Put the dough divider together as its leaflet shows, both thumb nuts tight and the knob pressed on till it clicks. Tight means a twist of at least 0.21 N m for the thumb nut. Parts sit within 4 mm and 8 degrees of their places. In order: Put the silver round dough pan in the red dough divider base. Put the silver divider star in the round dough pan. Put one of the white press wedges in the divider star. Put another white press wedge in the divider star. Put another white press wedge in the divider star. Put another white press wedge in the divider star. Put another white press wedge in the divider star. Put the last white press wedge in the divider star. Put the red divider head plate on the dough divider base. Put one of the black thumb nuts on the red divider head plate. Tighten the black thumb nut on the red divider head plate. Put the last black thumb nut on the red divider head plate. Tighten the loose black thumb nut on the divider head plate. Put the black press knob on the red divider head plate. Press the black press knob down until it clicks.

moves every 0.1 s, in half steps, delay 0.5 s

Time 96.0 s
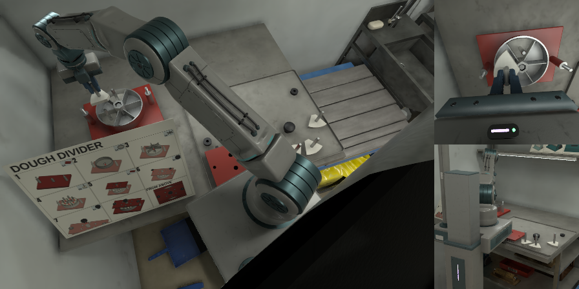C564 R399669379500600501592500539012e473584338

hold
R500498500
hold
hold
R500500500
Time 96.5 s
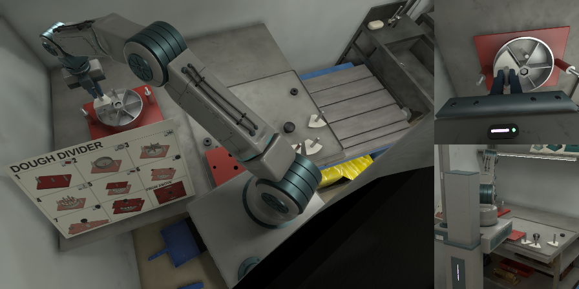C564 R399673379500600501592500539012e472586339

R500502503
R502506504
R502510504
R502514501
R502516501
R500516500
R500514500
R500514500
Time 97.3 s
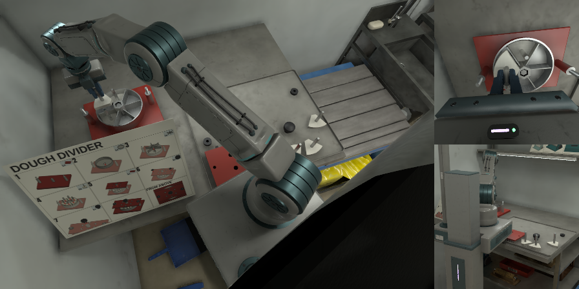C564 R399674380500600501592500539012e472586339

R500514500
R500516500
R498516499
R500518500
R500518500
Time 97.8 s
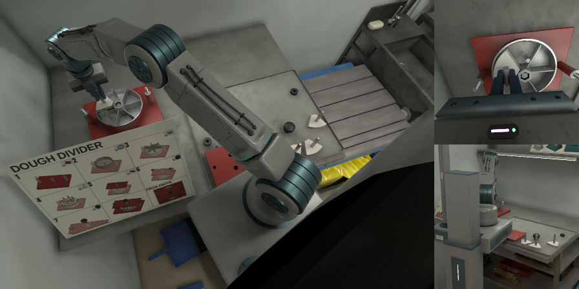C564 R399678380500600501592500539012e472588340

R502520501
R499518502
R500518500
R500514500
R501510498
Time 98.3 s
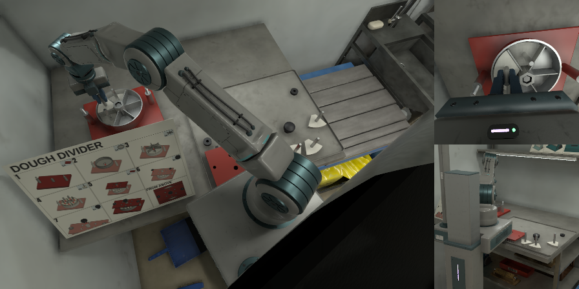C564 R399683380500600501592500539012e471591340

R500504500
hold
R500504500
hold
hold
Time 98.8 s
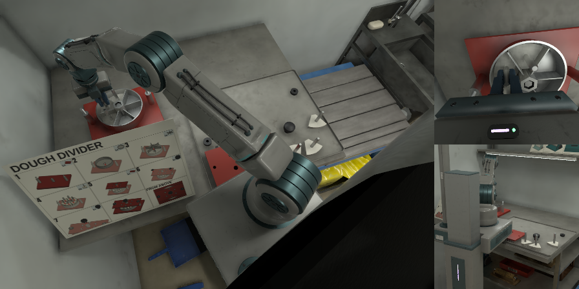C564 R399687380500600501592500539012e470593341

R500502500500500500515
R501500498
hold
hold
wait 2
R500480500
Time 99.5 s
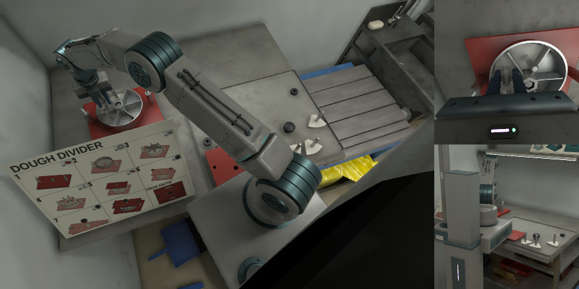C564 R399687380500600500592500539027e470593341

R498456499
R497428500
R504416501
R533424502500502500500e537440500
R569444504500504500503
R601470508500504500500
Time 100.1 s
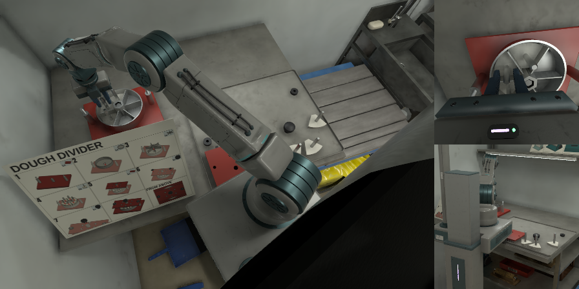C564 R399683380500600501592500539027e471591340

R617488507498504499500
R627498507498506499500
R630496507500506500505
R626496509500506500500
R617498510498506499500
